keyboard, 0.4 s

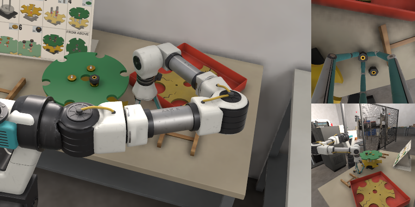R 29 1119 1083, 0 100 0, 42 0 -91, 27, tips 0 -20 199, 16 10 199, -17 10 199. Base. Camera 1140, 5 68 73, 100 -7 0

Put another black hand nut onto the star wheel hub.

> r14 x16 thumb 0 6 -3 index -7 -4 -4 middle 7 -4 -4
